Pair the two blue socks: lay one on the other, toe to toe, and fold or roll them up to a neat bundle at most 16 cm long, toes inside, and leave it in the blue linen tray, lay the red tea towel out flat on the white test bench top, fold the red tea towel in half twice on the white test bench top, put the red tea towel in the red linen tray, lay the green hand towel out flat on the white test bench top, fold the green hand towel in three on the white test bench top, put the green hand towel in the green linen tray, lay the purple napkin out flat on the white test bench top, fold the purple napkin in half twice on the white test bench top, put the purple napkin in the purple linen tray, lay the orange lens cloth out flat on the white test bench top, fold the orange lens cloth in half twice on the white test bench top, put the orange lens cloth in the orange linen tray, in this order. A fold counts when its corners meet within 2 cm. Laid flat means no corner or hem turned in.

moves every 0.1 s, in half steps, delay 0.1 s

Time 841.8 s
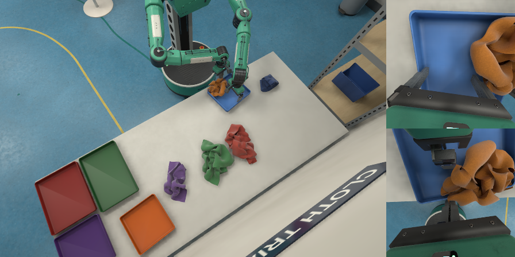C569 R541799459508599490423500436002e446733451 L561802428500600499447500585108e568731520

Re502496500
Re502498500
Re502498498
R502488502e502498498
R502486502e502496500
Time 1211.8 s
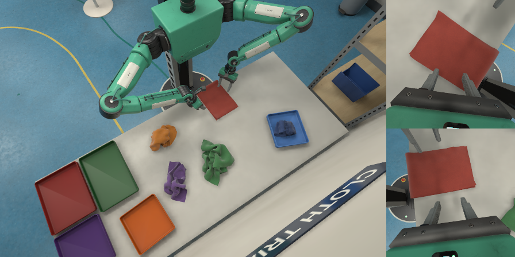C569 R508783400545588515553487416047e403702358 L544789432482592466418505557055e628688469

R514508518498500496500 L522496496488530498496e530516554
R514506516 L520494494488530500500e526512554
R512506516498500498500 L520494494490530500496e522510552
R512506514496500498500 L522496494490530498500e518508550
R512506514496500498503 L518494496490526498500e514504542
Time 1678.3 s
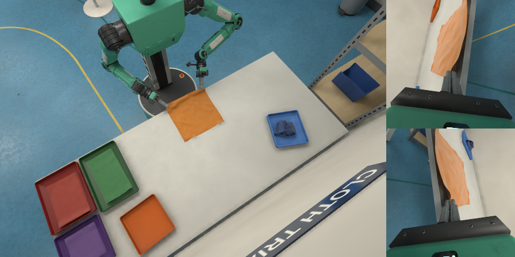C569 R454795402580546460527414456002e351800485 L508795434500545411473586544002e568770553

R512478476524502514500 L512476474526502516500
R510480478524502514500 L512478476524502514500
R510480480524502514500 L510480478524502514500
R510482480524500514500 L510482478524502514500
R510484480524500514500 L510484478524502514500
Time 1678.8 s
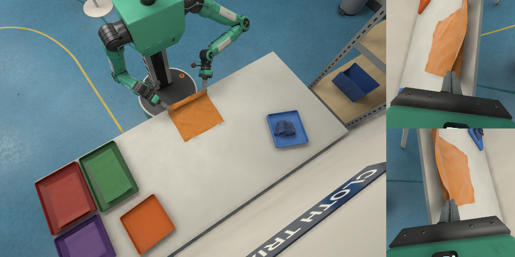C569 R457789396572563471536430438002e367808465 L512789427491564423463569562002e576763539

R510484482524500514500e550506410 L510486478526502514500
R510484482524500514500e534498400 L510486480526502516500
R510484482524500514500e520488392 L510484480524502516500
R510484480524500514500e516482394 L510482480524500514500
R510484480524500514500e516476398 L510482478524500514500
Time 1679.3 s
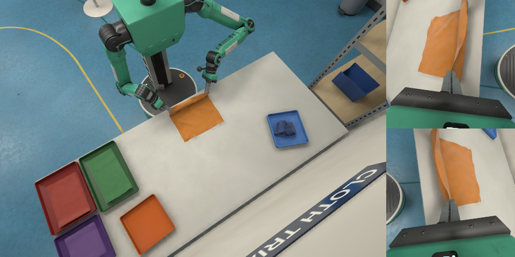C569 R461785390563577486544451425002e376806439 L515786421481577440456548576002e580757527

R510486480524500514500e514472404 L510484478524502514500
R508486482524500514500e512470412 L512486478524502514500
R510486480524502514500e514466418 L512486476526500514500
R512486478524502514500e514464420 L512486474526500514500
R512486476524500514500e514462426 L514488474524502514500
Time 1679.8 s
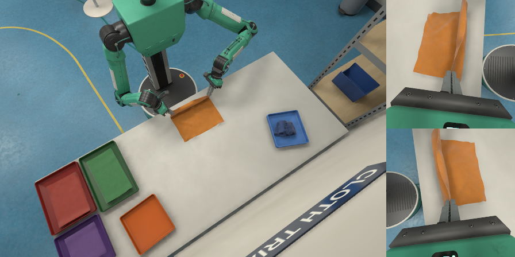C569 R464782384552585504548475416002e379798416 L519782415469586459452523584002e581753515

R512488476526500512500e514462430 L516490474524502512500
R514488474524502512500e512460434 L516490472524502512500
R514488474524502514500e514458438 L516490470524500514500
R514486474524502514500e514456442 L516488470524500514500
R514488476524502512500e514456446 L516490470524502512500
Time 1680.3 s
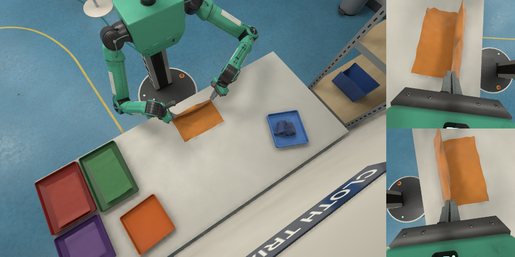C569 R468779377541588523549501413002e382787399 L523780407458588479451497587002e580751502

R514494474524500512500e514456450 L516496466524502512500
R514498470524500512500e514456452 L516502464524500512500
R518506466522502512500e516456456 L518508462522500512500
R520512464522504512500e518458460 L522514462520502510500
R522516460522502512500e522456462 L524516462520502510500
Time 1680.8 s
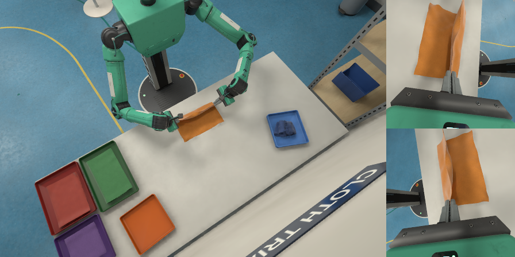C569 R473780369531585542546526415002e386776387 L528780397447585499455473585002e574749486

R522518460522502512500e526456464 L522518462520502510500
R520522462518502510500e526458468 L520522462518502508500
R518526466516504508500e524462474 L520528464516502506500
R518532468510504506500e522466478 L518534468510502504500
R518538470506504504500e520468482 L516538470506502502500
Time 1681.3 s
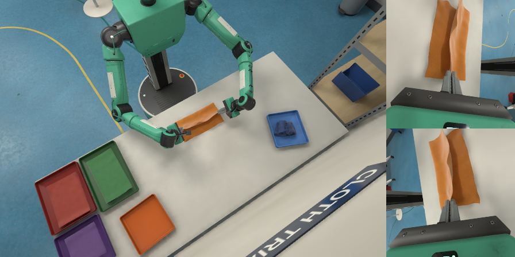C569 R478786358524579557541545421002e392765379 L534787386440579514460455580002e565747471

R516542474504502502500e520472484 L516542472504502502500
R512542476504502502500e520476488 L514542474504500502500
R508536484e520488494 L510536482502500500500
R504526492 L506526492
R500514500 L502512500
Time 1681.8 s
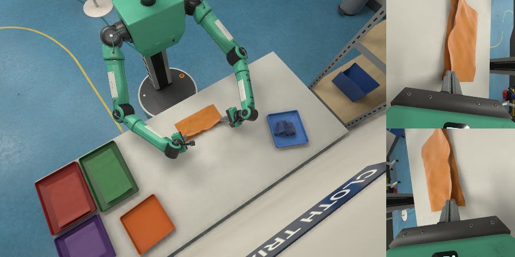C569 R482796352523577560539549422002e395761377 L538797380439577518462451578002e558747463

R500504502 L498504502
hold
hold
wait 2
R500496502 L500496504
hold
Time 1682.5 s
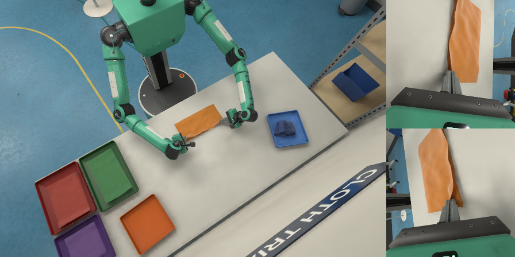C569 R482798351523577559539548422002e396761377 L538799379439577517461452579002e558747462

R500496504 L500496504
hold
hold
hold
hold
R498498500496500504514 L500498502496498504514
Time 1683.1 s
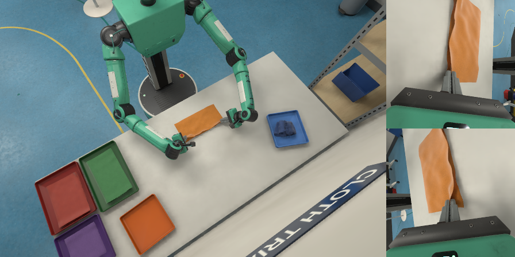C569 R482798351523577559539548422002e396761377 L538799379439577517461452579002e558747462

R498498498494498508520 L504496502494498508520
R498494496492498504500 L506496502492498506500
R498492494492498498504 L508494500492500500524
R496488488490500494500 L512488500490500494500
R496484482488500492500 L516482498488500492507
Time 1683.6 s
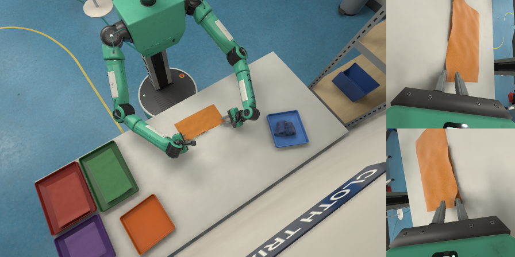C569 R482797349522582554539543419026e395760376 L540798379438578511461457582026e560748465

R494476480486500492500 L520476498488500492500
R494468482486500492504 L520468498486500492500
R496456490486500490500 L510456498484500490500
R498450500486500492505 L502450504486500490503
R496458506484502496500 L500458518488496492500
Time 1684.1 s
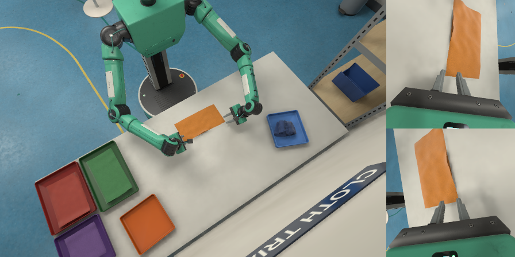C569 R481788346528586543542529414035e389757374 L544789378445583501458471586031e566746471

R490470506484504502510 L504468534490492492503e536496550
R484470508480504508500 L506468554490488492500
R478466512474506512510 L502464568488486490500
R474468530474512512500 L494472580488490490500
R474474544478518510505 L484480584488496492504
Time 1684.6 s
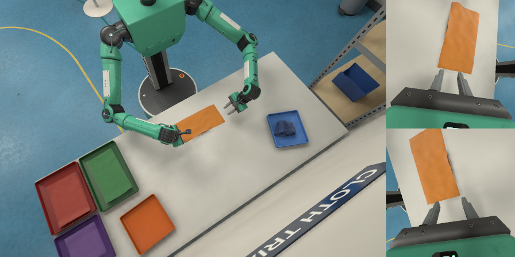C569 R476780349524594523535513407055e381754373 L545780392453587487448485584034e578746492

R478482542482518506500 L476488586488500494500
R484488532488512504500 L476490584488500494500
R492492518494506502500 L480494568490500494500
L486496548494500496500e512494546
L492496524
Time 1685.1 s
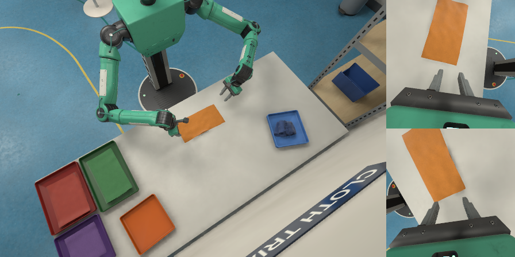C569 R473777356522597511525505403060e376754373 L539778411459588477446497584038e584746513

L496498510500502500505
hold
L498498502500500500497
hold
hold
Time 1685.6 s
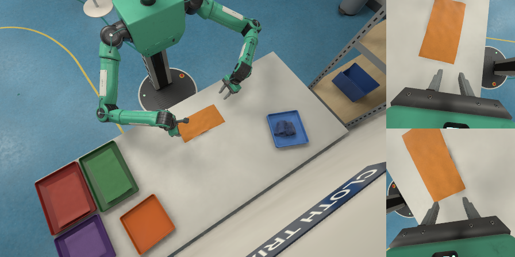C569 R473777356522597511525505403060e376754373 L539778413459588478447497585040e584746514

hold
hold
hold
R498500500
hold
hold
R498498502
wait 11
R502500504498494502505 L496498506
R508502508496484502507 L492500510
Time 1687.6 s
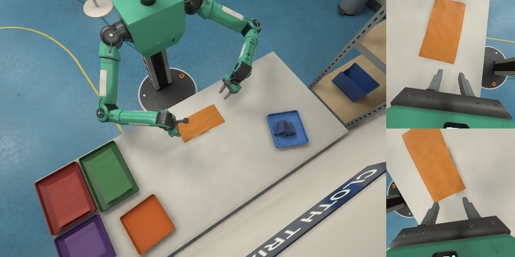C569 R473777355522597511526505404060e376754373 L539778413459588478447497585040e584746514

R514504514494474502500 L486500516498500500500
R518506516492468502505 L482500522498500498500
R520506518492466502500 L480500524498500498500
R520506518492466502504 L480500524
R520506516492466502500 L480500522498500500500
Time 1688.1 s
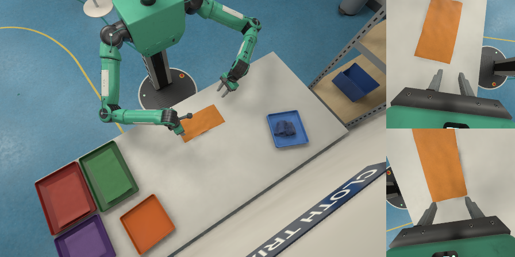C569 R478779359517598510550500413076e382753372 L535778417460588476447498585040e585746518

R520506516492466502505 L482500522498500498500
R520506518492464502500 L480500524498500498500
R520506518492464502505 L480500524498500500500
R520504516492466502500 L480500522498500500500
R520506516492466502504 L480500522498500498500
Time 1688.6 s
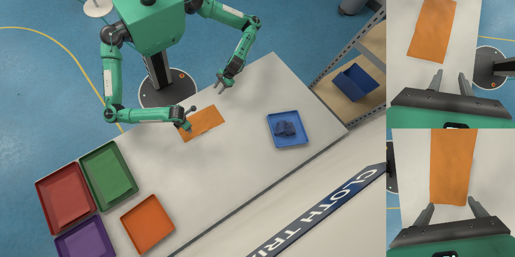C569 R484781363512599508575496434086e389752371 L530779423460588475447500585040e585746523

R520508516492466502500 L480502522498500498500
R520508516492464502504 L480502522498502498504
R518508514494464502500 L480500522
R518510514494466502500 L480500522498500500500
R518512516496466502500 L478500522
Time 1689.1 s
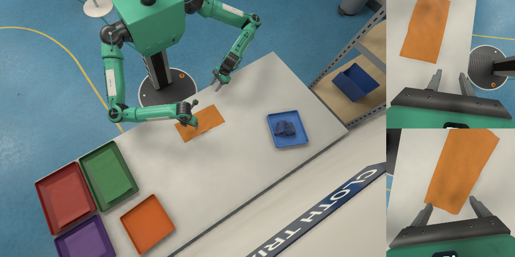C569 R489784367508600505593495463094e395750371 L525780429462588473447503585044e585747527

R518514516496464502504 L478500522498500498500
R516516514496464502500 L478502520498500498500
R516516512496464502500 L478502520
R516516512498464502500 L478502520498500500503
R516516514498464502505 L478504520
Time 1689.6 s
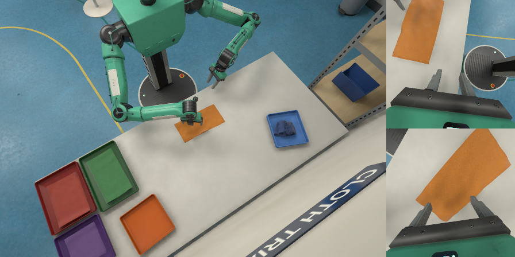C569 R494788371504600503600496492098e400750371 L520780433462588472447504585044e585747529

R516516514498466502500 L476504520498500498495
R516516514496466502500 L476504520
R516516514496464502500 L476504520
R516516514496464500504 L478504518500500500504
R516520512498466500500 L478504518
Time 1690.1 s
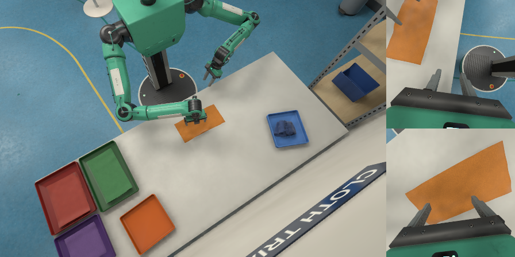C569 R499793374501600502597499525103e405749372 L515782439463588471447506584047e585748532

R514526510498468502500 L478502520498500500500
R508534508498476502500 L480502516498500498514
R504536506500484500500 L486502512
R500524502 L490502506500500500490
R498506500 L496500502
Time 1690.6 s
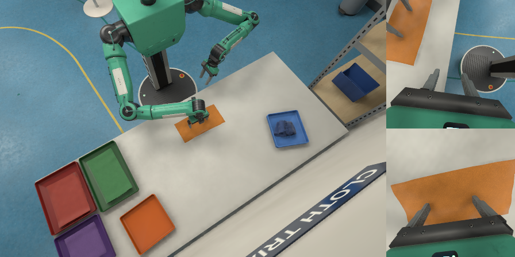C569 R502802376499600501587500550107e409751374 L510783443464588470447507584056e584749533

hold
hold
hold
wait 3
L496500500
hold
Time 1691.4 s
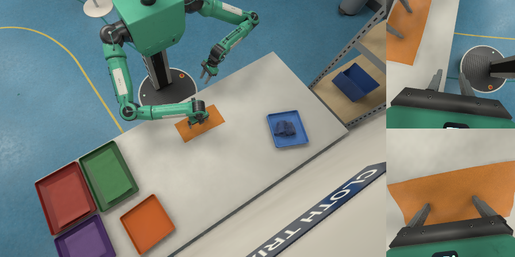C569 R502802376500600501587500549107e409751374 L510783443463588470447507584042e584749533

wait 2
R498500502
R498502502
R498504502
R498504500
R498502500
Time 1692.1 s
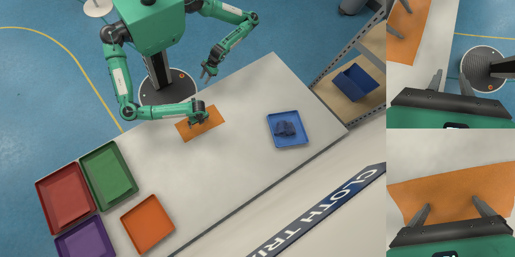C569 R502803376500600501587500549107e409751374 L510783443463588470447507584042e584749533

R498502500
R498504500 L498498500
hold
R498504500500502500500
R498504500500508500500
R498502500500512498500
R496502502500514500500
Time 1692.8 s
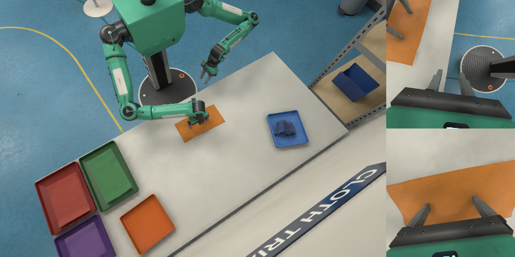C569 R502803376500600500588500547107e409751374 L510783443463588470447507584042e584749533

R496504502500516500500
R498504502500518500500
R498504502500520500500
R496504504500522500500
R496502506500522500500
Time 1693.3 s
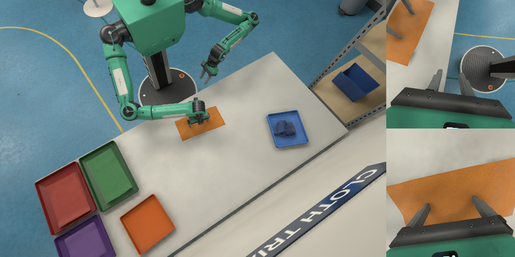C569 R502803376500600500595500532107e409752375 L510783443463588470447507584042e584749533

R496504506500522500500
R496504508500524500500
R496502512500526500500
R496502514500526500500
R496504514500526500500
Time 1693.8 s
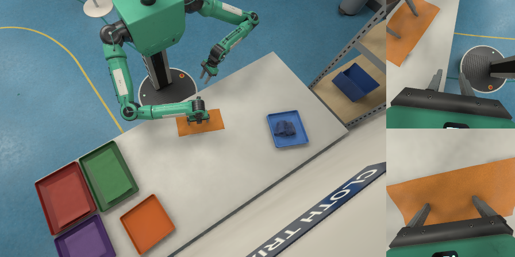C569 R502803378500600500599500511107e409754376 L510783443463588470447507584042e584749533

R494504516500526500500
R494504518500526500500
R494504520500528500500
R496504520500528500500
R494502522500528500500
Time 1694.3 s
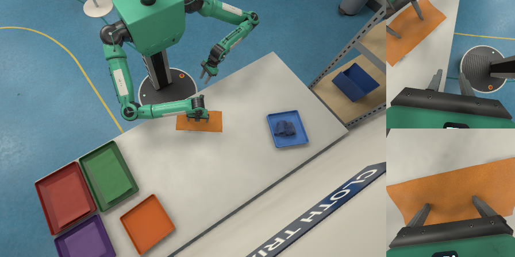C569 R501803382500600500599500490107e408757377 L510783443463588470447507584042e584749533

R494504522502528500500
R494504522502528500500
R494504522500528500500
R494504524500528500500
R494504524500528500500
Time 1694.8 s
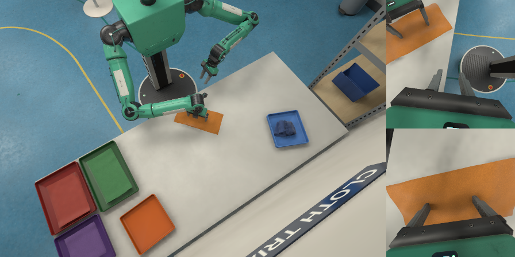C569 R500803388500600500593500463107e408761379 L510783443463588470447507584042e584749533

R494504522500526500500
R494504522500526500500
R494504522500526500500
R494504522500526500500
R494502520500526500500
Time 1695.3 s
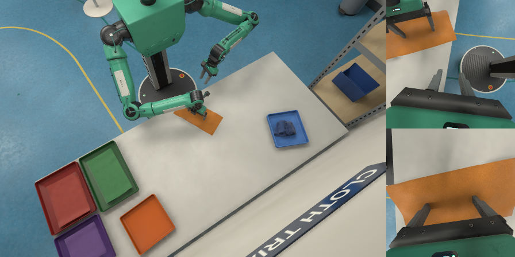C569 R500803392500600500583500444107e409764381 L510783443463588470447507584042e584749533

R494504520500524500500
R494504518500522498500
R494504518500522500500
R496502516500522500500
R496502514500520500500
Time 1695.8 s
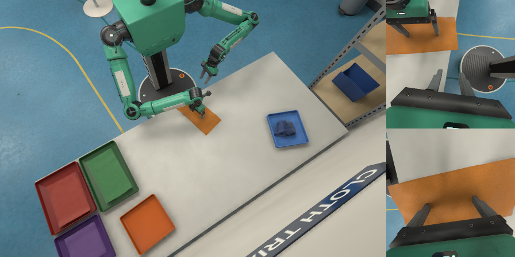C569 R499803397500600500567500426107e409768384 L510783443463588470447507584042e584749533

R496504512500518500500
R496504510500518500500
R496502508500516500500
R496504504500514500500
R496504502500512500500
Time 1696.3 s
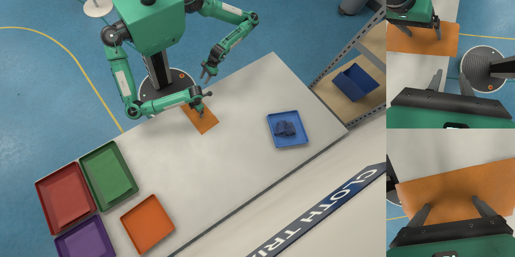C569 R498803400500600500555500417107e409770386 L510783443463588470447507584042e584749533

hold
hold
hold
R498494502
R496484502500500498492
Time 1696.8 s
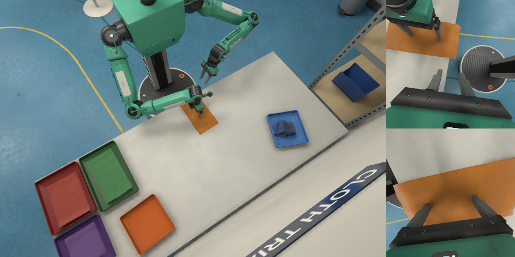C569 R498803400500600500552500415107e409770386 L510783443463588470447507584042e584749533

R486472502504500494500
R474464504506500490483
R456458510508500484500
R442452518510500478487
R430460526512498474500
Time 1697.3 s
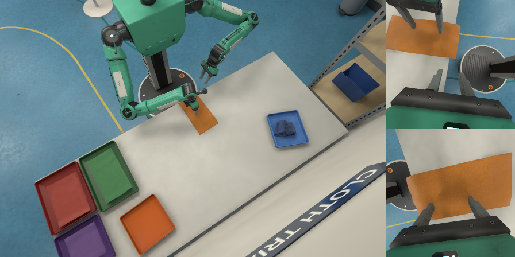C569 R492794401509599505552499415076e402770384 L510783443463588470447507584042e584749533

R424470532510498472486 L494500500
R422476538510496472500 L482508498
R422480540510496474489 L466520498
R428498544510498476500 L450534496e486534466
R436516548510498480495 L440546496498500498505
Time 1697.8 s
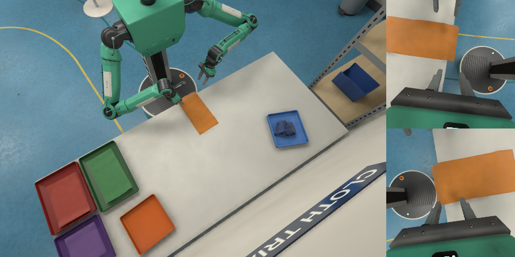C569 R470788412535592515553493416048e367775389 L503788442463588470447507584042e582754529

R442534548506498482500 L452560504492500494500
R448548542500498484500 L470568516484500490500
R456562532490500486500 L484568522478500486500
R464570520480500486505 L490562522476500486500
R474562512474500484500 L494544514474500484500
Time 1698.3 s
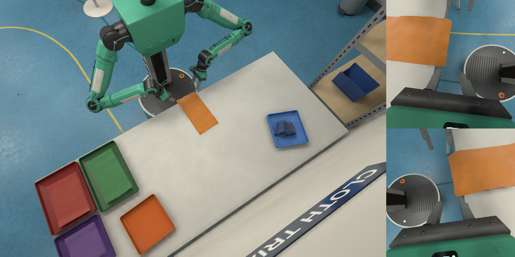C569 R458799421547587513553484416043e346777400 L496803445470586459448521583047e577763532

R484542506474500482500 L496524508474500482503
R492524506474500482500 L496512504472500482500
R496514504472500484504 L498510502474500484500
R500506504476500486500e476512546 L498506502478500488500
R502504504484500488500e484518550 L500504502484500490500
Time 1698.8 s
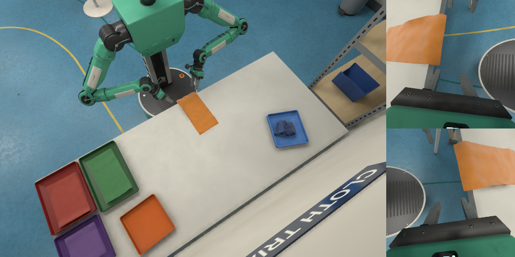C569 R455808422560580493548456424052e332778413 L495809446482578440453548575050e572768542

R510500508486498488500e494550598 L500504502486500492500
R504502504486500490500e502578668 L498504502488500492504
R500500504486502492500e522584726 L498502502488498492500
R494504500486502492505e550566754 L498500502486498490500
R494506498486502492500e560538730 L498502502484500490500
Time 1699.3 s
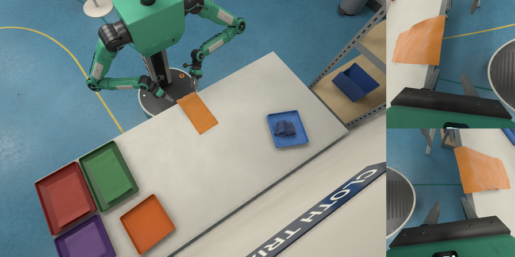C569 R456809423568572484544443431052e331792447 L494810446489571430457560568054e569771547

R494508500484502492500e552510678 L500502500484500490500
R498504500478502488500e536492636 L500502498482500488500
R500502500474502484500e518480608 L496498496476500486503
R502498500472502482500e502474578 L496494498472500484500
R502494498472502482504e494472558 L498492498472500482500
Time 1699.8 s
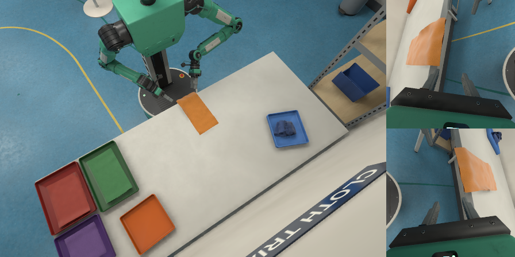C569 R456810423576558469535424445057e341793495 L494810446497556417466578553057e563775555

R502492498472500482500e494474548 L498492496474500482500
R504492500472500482500e494478540 L498492494472500484500
R504492500470502482500e490482526 L498494494472500484500
R506492498472502482503e486486512 L498492496474500482508
R512490496474500484500e494494500 L496488486476500484500
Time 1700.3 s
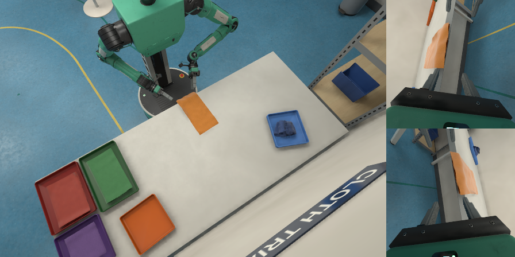C569 R457809422582537457522409464064e339788503 L494809444503536407479591534058e558778560

R522488492478500486504e508508496 L496486472480500488503
R544488480488500492500e554530504 L496488448488500494500
R566488466496500496500e604544518 L500492428
R566492466e612538520 L504494430
R548494474e588524514 L504494448
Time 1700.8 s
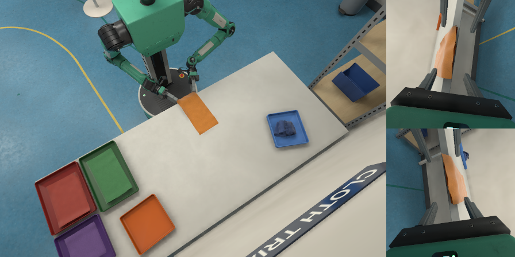C569 R468806417585524453514404477068e350793504 L494806432505524403485596523068e554784554

R524496488e550512508 L500496472
Re518504504
R498498500
hold
hold
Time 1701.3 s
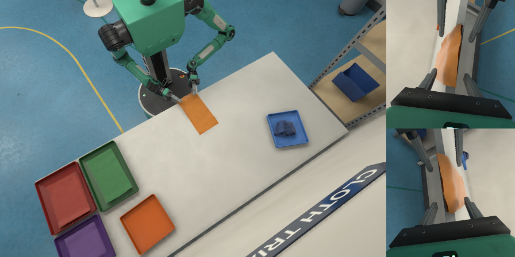C569 R473805414585524453515404476068e362796506 L494806427505524403485596523068e554786548

hold
hold
R498500500
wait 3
R494494506500500500488 L494492508500500500488
R490490512500500500473e500488518 L490486514500500500473
R490488512e502488520 L488486514
R492490510500500500483e500492514 L492488512500500498488
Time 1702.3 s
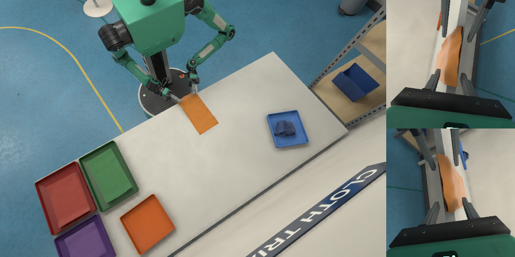C569 R472805415585525453515404476047e362795508 L493805428505524403485596523041e554786549

R494490508e500496510 L494488508
R496490506500500500488e500496508 L496488506500500500488
R496492504e500496504 L496492504
R496494504500500498491e498496502 L496496504500500500491
hold
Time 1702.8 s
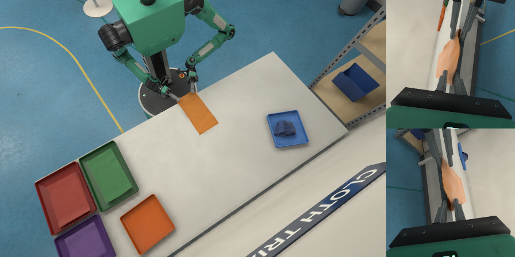C569 R471803417585525453515404476018e362793511 L492802430505524403485596523017e554785550

R498502502500500500497 L496500502
hold
L498500502500500500495
hold
hold
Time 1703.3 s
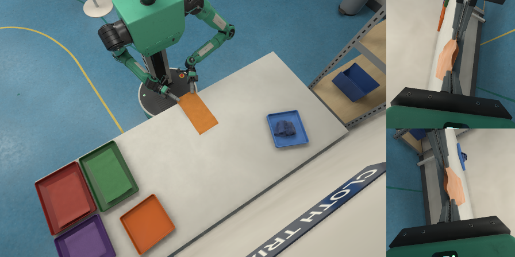C569 R471802417585524453514404477002e361793511 L492802430505524403486596523002e553785550

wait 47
R498502502
L498498500
R498500502
L498496500
hold
hold
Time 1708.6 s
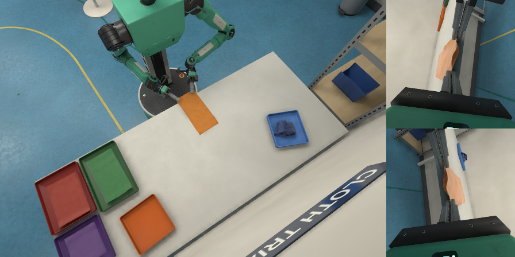C569 R471802417585524453514404476002e361793511 L492802430505525403485596524002e553786550

hold
R498500500500500500506
R498498502
R498498502500500500495
hold
hold
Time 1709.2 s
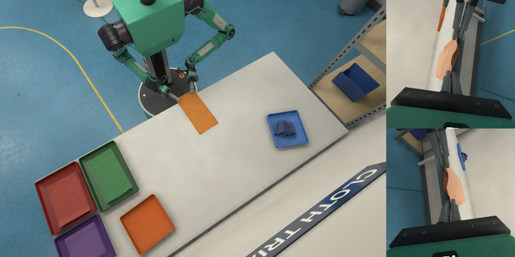C569 R471802417585524453514404476002e362793511 L492802430505525403485596524002e554785550

hold
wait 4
Re492504490
Re478506476
Re470508468
Re472506468
